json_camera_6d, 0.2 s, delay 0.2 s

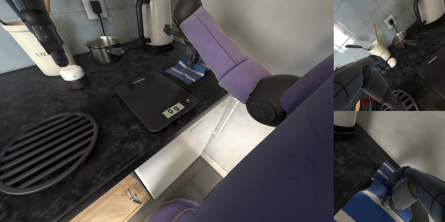R 110 -195 489, 0 67 75, 70 -53 47, 22, tips 17 24 104, 26 62 105, 7 62 105. L -180 -102 188, 0 67 74, 64 57 -51, 83, tips 17 11 104, 26 -92 107, 7 -92 107. Head -40 48. Camera 249, 0 -67 -74
{"right": {"position": [0.110, -0.195, 0.489], "rotation": [-0.714, -0.520, 0.469, 0.700, -0.535, 0.474], "gripper": 0.022, "thumb": [0.017, 0.024, 0.104], "index": [0.026, 0.062, 0.105], "middle": [0.007, 0.062, 0.105]}, "left": {"position": [-0.180, -0.102, 0.188], "rotation": [0.767, -0.476, 0.431, 0.642, 0.570, -0.513], "gripper": 0.083, "thumb": [0.017, 0.011, 0.104], "index": [0.026, -0.092, 0.107], "middle": [0.007, -0.092, 0.107]}, "head": [-0.697, 0.836]}

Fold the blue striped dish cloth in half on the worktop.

{"right": {"position": [0.111, -0.192, 0.493], "rotation": [-0.714, -0.517, 0.472, 0.700, -0.535, 0.473], "gripper": 0.004, "thumb": [0.017, 0.032, 0.103], "index": [0.026, 0.052, 0.104], "middle": [0.007, 0.054, 0.104]}, "left": {"position": [-0.179, -0.103, 0.188], "rotation": [0.767, -0.476, 0.431, 0.642, 0.570, -0.513], "gripper": 0.083, "thumb": [0.017, 0.011, 0.104], "index": [0.026, -0.092, 0.107], "middle": [0.007, -0.092, 0.107]}, "head": [-0.696, 0.837]}
